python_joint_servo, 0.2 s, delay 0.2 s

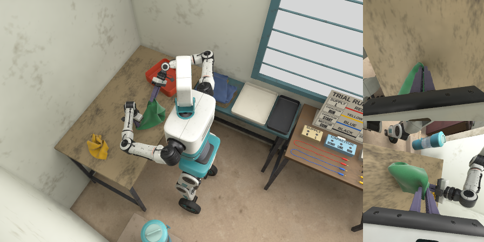R joints 72 73 -81 109 127 -54 -152, 430 -177 993, 9 76 -64, 14 63 77, 12. L joints 68 5 -80 71 67 -89 -32, 490 -15 847, 1 -1 -100, 99 -10 1, 5. Torso joints 403. Base. Camera -322 742 2596, 26 -45 -85, -90 -43 -4
right.servo_j([1.250, 1.275, -1.417, 1.899, 2.213, -0.944, -2.645])
right.gripper.move(0.012)
left.servo_j([1.185, 0.091, -1.395, 1.239, 1.163, -1.556, -0.557])
left.gripper.move(0.005)
torso.move(0.403)
base.move(0.000, 0.000, 0.000)

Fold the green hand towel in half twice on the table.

right.servo_j([1.249, 1.275, -1.417, 1.899, 2.214, -0.943, -2.646])
right.gripper.move(0.010)
left.servo_j([1.168, 0.250, -1.376, 1.417, 1.196, -1.550, -0.695])
left.gripper.move(0.006)
